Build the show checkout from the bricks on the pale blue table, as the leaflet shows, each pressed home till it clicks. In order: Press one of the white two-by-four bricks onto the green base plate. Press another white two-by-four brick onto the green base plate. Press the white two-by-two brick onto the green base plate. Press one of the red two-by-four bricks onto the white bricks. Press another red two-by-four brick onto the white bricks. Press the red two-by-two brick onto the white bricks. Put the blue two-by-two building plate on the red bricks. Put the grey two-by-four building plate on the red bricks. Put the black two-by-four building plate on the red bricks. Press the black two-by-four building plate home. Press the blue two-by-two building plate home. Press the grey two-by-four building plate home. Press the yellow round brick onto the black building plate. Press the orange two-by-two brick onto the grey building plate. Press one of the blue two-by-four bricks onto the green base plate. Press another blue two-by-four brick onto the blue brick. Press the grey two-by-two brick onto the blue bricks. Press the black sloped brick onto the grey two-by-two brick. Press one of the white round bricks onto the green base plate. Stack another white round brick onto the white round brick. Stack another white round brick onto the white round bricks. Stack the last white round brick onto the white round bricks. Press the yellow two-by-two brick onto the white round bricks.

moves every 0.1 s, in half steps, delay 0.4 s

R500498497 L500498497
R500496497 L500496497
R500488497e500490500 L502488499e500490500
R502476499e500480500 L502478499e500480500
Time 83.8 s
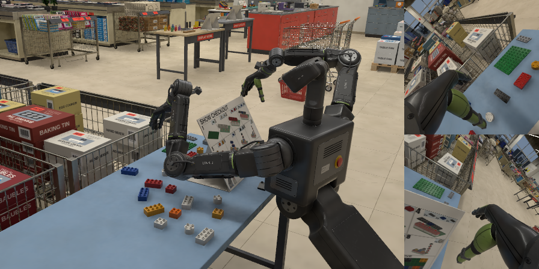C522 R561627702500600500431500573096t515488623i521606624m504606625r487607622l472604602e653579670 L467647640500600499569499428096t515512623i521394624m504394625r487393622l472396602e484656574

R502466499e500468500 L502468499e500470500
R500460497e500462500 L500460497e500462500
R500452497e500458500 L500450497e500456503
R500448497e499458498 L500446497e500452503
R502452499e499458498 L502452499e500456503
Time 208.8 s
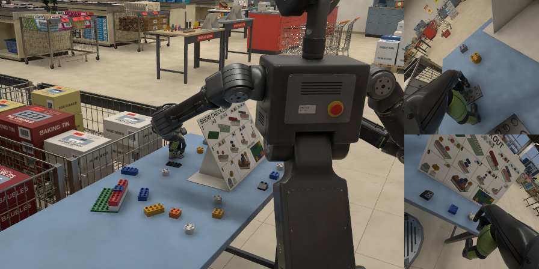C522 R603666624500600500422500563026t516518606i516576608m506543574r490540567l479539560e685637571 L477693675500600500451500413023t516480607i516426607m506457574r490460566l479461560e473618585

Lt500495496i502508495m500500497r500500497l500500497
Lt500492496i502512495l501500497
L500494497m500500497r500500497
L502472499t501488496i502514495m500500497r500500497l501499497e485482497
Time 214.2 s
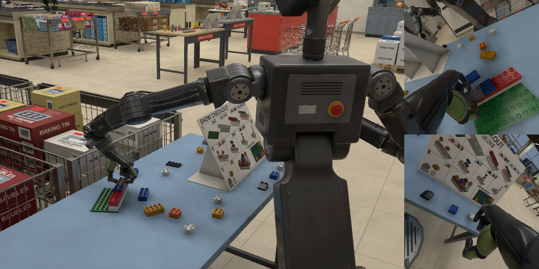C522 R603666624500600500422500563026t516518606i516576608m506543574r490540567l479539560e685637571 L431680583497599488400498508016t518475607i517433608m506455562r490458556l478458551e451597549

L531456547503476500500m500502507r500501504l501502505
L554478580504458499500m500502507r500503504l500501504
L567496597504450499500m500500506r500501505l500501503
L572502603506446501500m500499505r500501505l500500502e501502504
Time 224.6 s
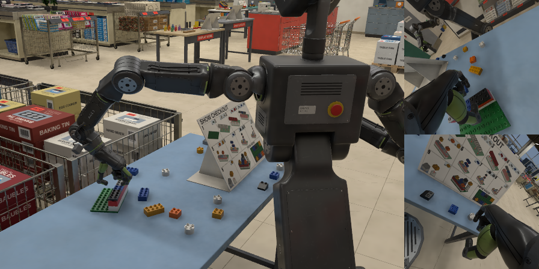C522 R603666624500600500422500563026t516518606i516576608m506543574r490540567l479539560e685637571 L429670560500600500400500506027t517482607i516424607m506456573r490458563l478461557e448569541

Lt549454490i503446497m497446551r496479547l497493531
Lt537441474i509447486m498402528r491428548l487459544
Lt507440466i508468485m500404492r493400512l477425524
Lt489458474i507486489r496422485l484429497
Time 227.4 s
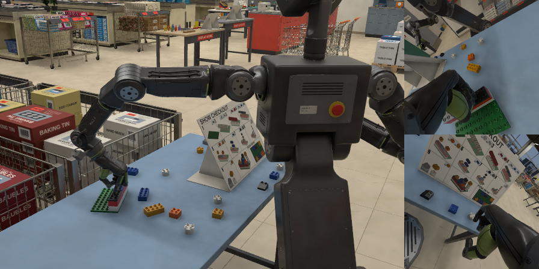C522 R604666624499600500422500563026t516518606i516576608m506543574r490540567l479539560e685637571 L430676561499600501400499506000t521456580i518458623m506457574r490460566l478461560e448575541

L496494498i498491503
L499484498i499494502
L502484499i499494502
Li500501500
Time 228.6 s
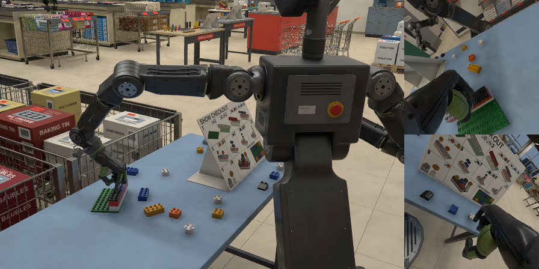C522 R603666624500600500422500563026t516518606i516576608m506543574r490540567l479539560e685637571 L429673563499600501400499506000t521456580i517451625m506457574r490460566l478461560e448572541

L504508512
L501512502
L500512500
L504514499
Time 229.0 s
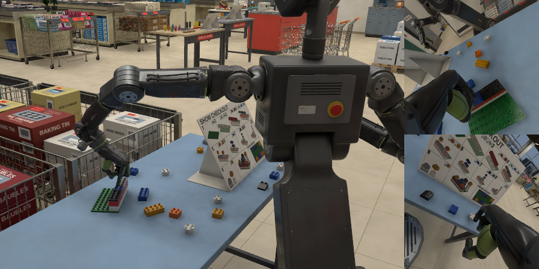C522 R603666624500600500422500563026t516518606i516576608m506543574r490540567l479539560e685637571 L430673572499600500400499506000t521456580i517453624m506457574r490460566l478461560e448577541

L503516498
L503520498
L502520496
L502520496
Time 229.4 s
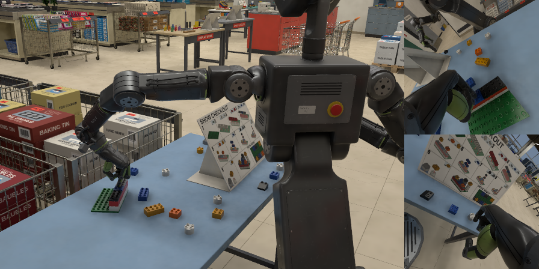C522 R603666624500600500422500563026t516518606i516576608m506543574r490540567l479539560e685637571 L430675573499600501400499506000t521456580i518454624m506457574r490460566l478461560e448580541

L500518497
L499512498
L499502498
L499492498i499495502
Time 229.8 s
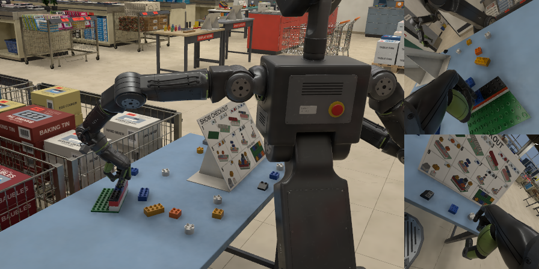C522 R604666624499600500422500563026t516518606i516576608m506543574r490540567l479539560e685637571 L431676573499600501400499506000t521456580i518456623m506457574r490460566l478461560e448581541

L499484498i499495502
L502482499i499495502
Li500499500
Li500502500
hold
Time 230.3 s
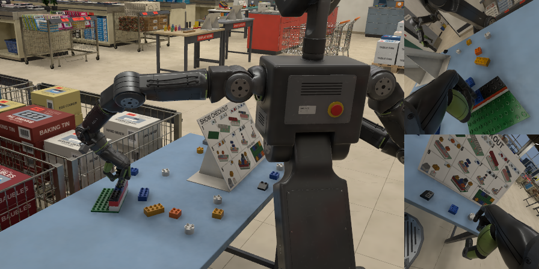C522 R603666624500600500422500563026t516518606i516576608m506543574r490540567l479539560e685637571 L430675573499600501400499506000t521456580i517452624m506457574r490460566l478461560e448579541

L501498504
L503494523
L504488545
L507490555
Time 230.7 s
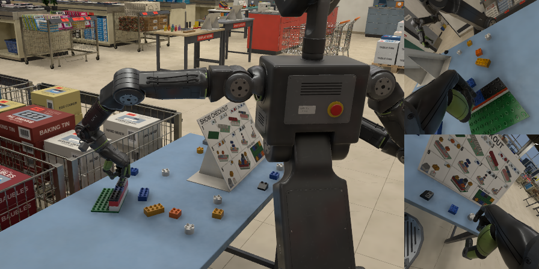C522 R603666624500600500422500563026t516518606i516576608m506543574r490540567l479539560e685637571 L430673572499600501400499506000t521456580i517451625m506457574r490460566l478461560e448578541

L505496552
L503504533
L503510510
L503512500
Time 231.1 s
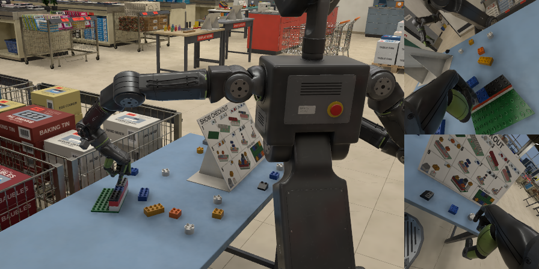C522 R603666624500600500422500563026t516518606i516576608m506543574r490540567l479539560e685637571 L431672579499600501400499506000t521456580i517453624m506457574r490460566l478461560e448582542

L502512499
L502516499
L502522496
L502530496
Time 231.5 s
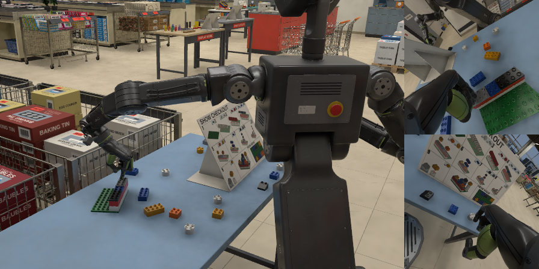C522 R603666624500600500422500563026t516518606i516576608m506543574r490540567l479539560e685637571 L431674585499600500400499506000t521456580i517453624m506457574r490460566l478461560e449588544

L501534494
L498532494i500497501
L498528494
L496518495
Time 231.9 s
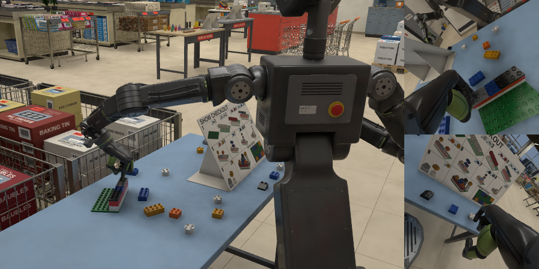C522 R604666624499600500422500563026t516518606i516576608m506543574r490540567l479539560e685637571 L432676585499600501400499506000t521456580i518455623m506457574r490460566l478461560e449590545

L495506496i499495502
L495494496i499494502
L499482498i499494502
L502470499i499494502
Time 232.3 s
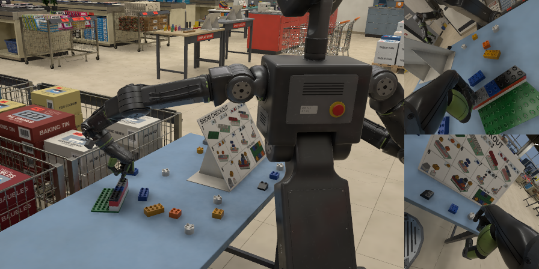C522 R604666624499600500422500563026t516518606i516576608m506543574r490540567l479539560e685637571 L432676585499600501400499506000t521457580i518457623m506457574r490460566l478461560e449590545

L503464500i499498501
L504474499i500501500
Li500503499
hold
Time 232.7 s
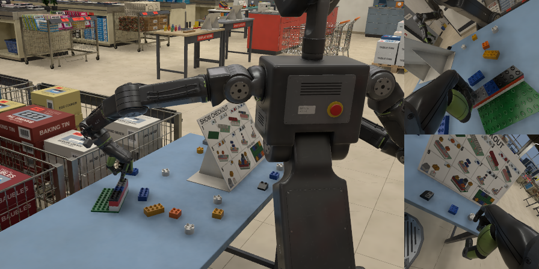C522 R603666624500600500422500563026t516518606i516576608m506543574r490540567l479539560e685637571 L431674585499600501400499506000t521456580i517452625m506457574r490460566l478461560e449587544

hold
Li500499500
hold
hold
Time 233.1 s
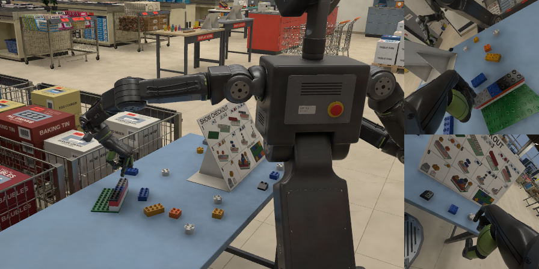C522 R603666624500600500422500563026t516518606i516576608m506543574r490540567l479539560e685637571 L431670584499600501400499506000t521456580i517452624m506457574r490460566l478461560e449584543

Li500498501e499494506
Li500498501
hold
Le500496503
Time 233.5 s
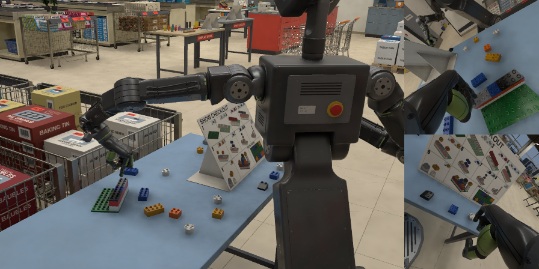C522 R603666624500600500422500563026t516518606i516576608m506543574r490540567l479539560e685637571 L431670585499600501400499506000t521456580i518454624m506457574r490460566l478461560e449584543

hold
Le496494508
hold
hold
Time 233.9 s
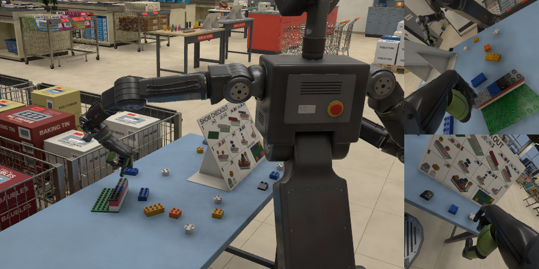C522 R603666624500600500422500563026t516518606i516576608m506543574r490540567l479539560e685637571 L431670584499600500400499506000t521456580i518452625m506457574r490460566l478461560e448583544

Le498498504
hold
hold
Le498500504
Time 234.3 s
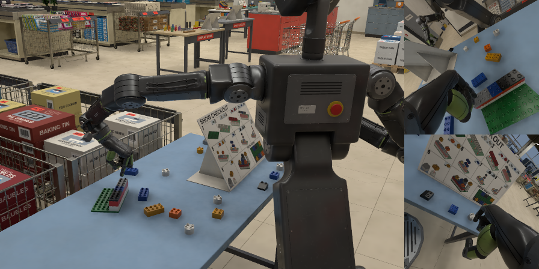C522 R603666624500600500422500563026t516518606i516576608m506543574r490540567l479539560e685637571 L431670584499600501400499506000t521456580i518452625m506457574r490460566l478461560e448582545

Le499498508
Le498498504
Le498498504
Le498498504
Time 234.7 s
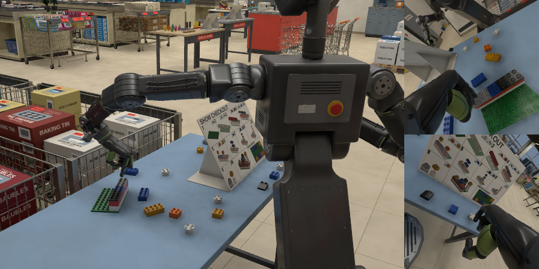C522 R603666624500600500422500563026t516518606i516576608m506543574r490540567l479539560e685636570 L431670584499600500400499506000t521456580i518452625m506457574r490460566l478461560e448581545

Le498498504
Le498498504
Le498498504
Le498498504
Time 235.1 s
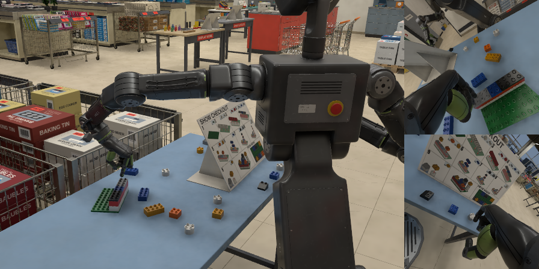C522 R603666624500600500422500563026t516518606i516576608m506543574r490540567l479539560e685636570 L431670585499600501400499506000t521456580i518452625m506457574r490460566l478461560e448581546

Re498502501 Le499494508
hold
hold
L511498511498498501500
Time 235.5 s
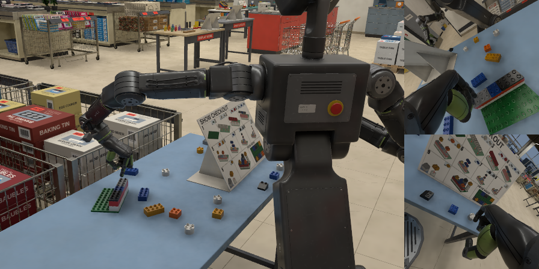C522 R603666624500600500422500563026t516518606i516576608m506543574r490540567l479539560e685636570 L431670584499600501400499506000t521456580i518452625m506457574r490460566l478461560e448580546

L527500535500492500500
L545500561500486500500
L558502582500480500500
L568502594500478500500
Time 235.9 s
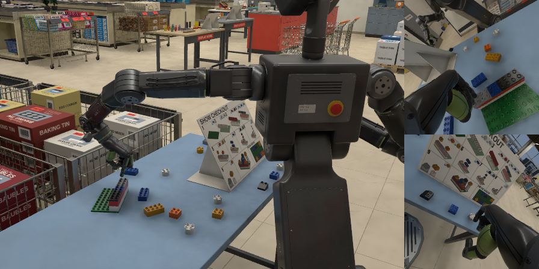C522 R603666624500600500422500563026t516518606i516576608m506543574r490540567l479539560e685636570 L431670586499600500400499506000t521456580i518452625m506457574r490460566l478461560e448579547

L572502599500478500500
L572502599500478500500
L572502596502478499500
L572502596503478500500e509502551
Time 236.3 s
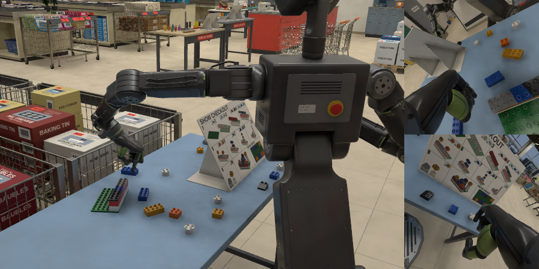C522 R603666624500600500422500563026t516518606i516576608m506543574r490540567l479539560e685636570 L443671602499600500400499493000t521456580i518452625m506457574r490460566l478461560e448580552

L572504596501476502500
L572502596501476502500
L573502595502478499500
L573502598502478499500
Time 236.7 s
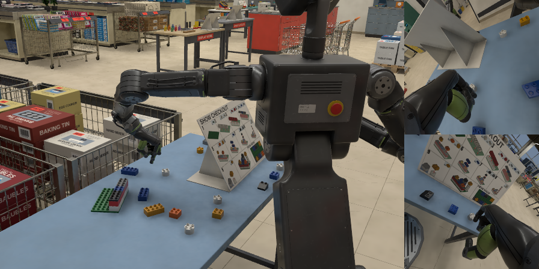C522 R603666624500600500422500563026t516518606i516576608m506543574r490540567l479539560e685637571 L458672624499600499403499476000t521456580i518452625m506457574r490460566l478461560e450582563

L572504596503478500500
L570504597503478500500e534522560
L569504596501476502500e539524563
L571506595501476502500e547520570
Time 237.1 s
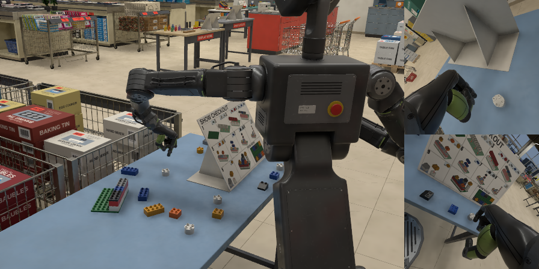C522 R603666624500600500422500563026t516518606i516576608m506543574r490540567l479539560e685637571 L475674648500600499409499458000t521456580i518452625m506457574r490460566l478461560e454584577

L572506596503478500500e555516571
L568506591503478500500
L563506585501480502500
L550510568501484502500
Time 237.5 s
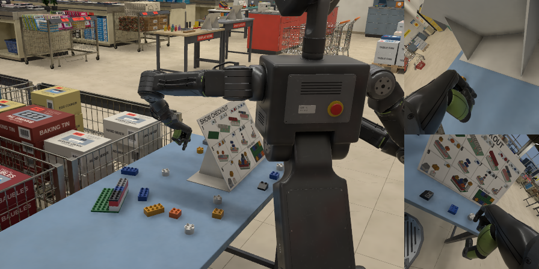C522 R603666624500600500422500563026t516518606i516576608m506543574r490540567l479539560e685637571 L488675666499600499417499445000t521456580i518452625m506457574r490460566l478461560e463589591

L533516546501488502500
L517516522501492502500
hold
hold
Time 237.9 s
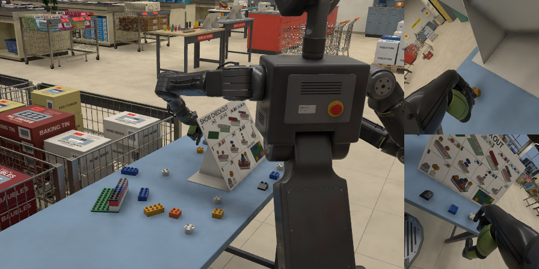C522 R603666624500600500422500563026t516518606i516576608m506543574r490540567l479539560e685637571 L501677685499600499425499434000t521456580i518452625m506457574r490460566l478461560e476593605

hold
hold
hold
hold
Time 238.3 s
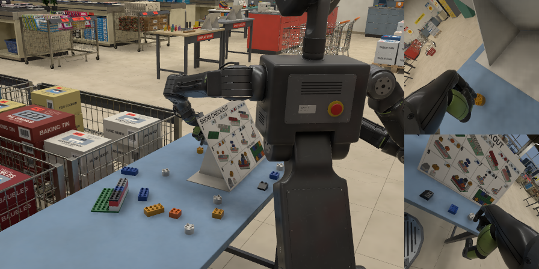C522 R603666624500600500422500563026t516518606i516576608m506543574r490540567l479539560e685637570 L503680688499600499428499431000t521456580i518452625m506457574r490460566l478461560e480595608

hold
L499498496
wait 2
L502496499
Li499499500
Lt500500510i499490503m500500506
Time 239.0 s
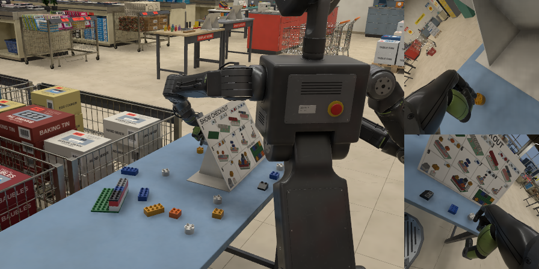C522 R603666624500600500422500563026t516518606i516576608m506543574r490540567l479539560e685637570 L503680688499600500428499431000t521456580i518452625m506457574r490460566l478461560e479595607

Lt498510531i498471504m499497523
Lt496535543i501456503m499474543
Lt495553531i504457499m500450542l501500500
Lt497541513m501443525
Lt499524499i503483496m501468507
Lt499509498i504491498m501483500
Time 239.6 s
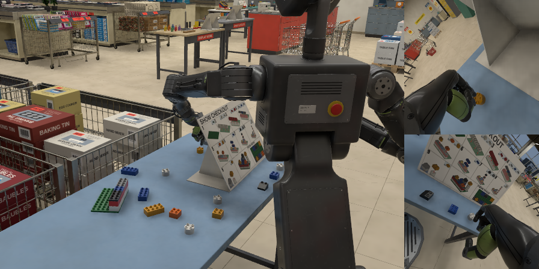C522 R603666624500600500422500563026t516518606i516576608m506543574r490540567l479539560e685637570 L503680688499600500428499431012t519466612i516428629m505452601r490460566l478461560e479595607

hold
hold
L499500498t500488501i501511501m500511500
L499504498502498499500t500486501i500512501m500511500
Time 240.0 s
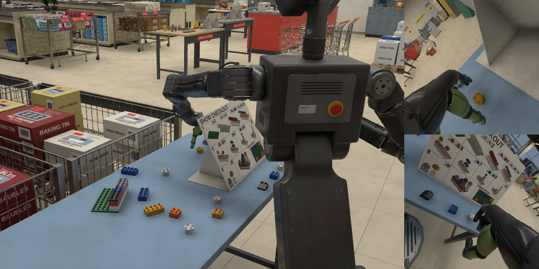C522 R603666624500600500422500563026t516518606i516576608m506543574r490540567l479539560e685637570 L503680688499600500428499431096t515510624i521396625m506399626r490460566l478461560e479595607

L500504500t500486501i500511500m500511500
L500502500500500500500t500489500i500509499m500511500
L500500500t500488500i500510500m500511500
L499502498t500489500i500511500m500512500
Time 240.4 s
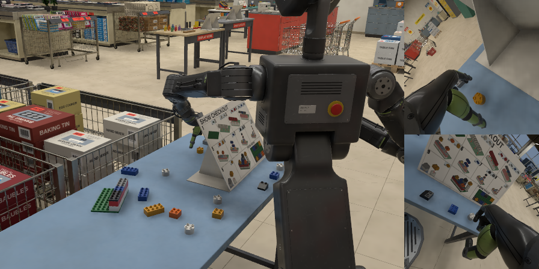C522 R603666624500600500422500563026t516518606i516576608m506543574r490540567l479539560e685637570 L503680688499600500428499431088t515505624i524403626m506401626r490460566l479461560e480595607

L500510497t500498500i500501500m500501500
L500518497t501491499i500504500m500504499r500500498l500499498
L500520497t500500499i500502500r500501500l501500500
L502516499t500491499i500507499m500508499r500500499l501500499
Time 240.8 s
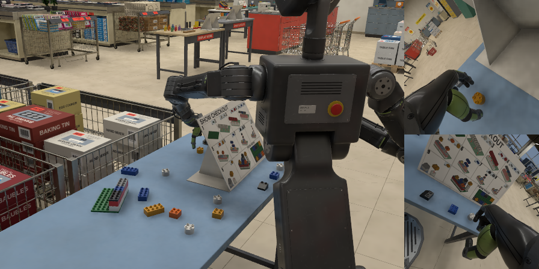C522 R603666624500600500422500563026t516518606i516576608m506543574r490540567l479539560e685637570 L502681688499600500428499431059t515489625i524416626m506415626r490460566l479461560e480597608

L500510497t499501500i500502499m500503500r500500501l500500501
L500502497t500493500i500504500m500502500r500499500l500500499
Lt500503501i500499501m500499501r500500501l500500501
hold
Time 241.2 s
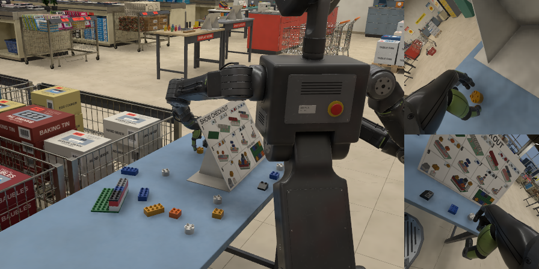C522 R603666624500600500422500563026t516518606i516576608m506543574r490540567l479539560e685637570 L502685688499600500428499431046t515483624i524422625m506421625r490460565l479461559e483600608

Lt500496500i500506500m500505500
L502498499t500488500i500513500m500512500
L502500499t500488500i500513500m500512500
Lt500490500i500506500m500512500
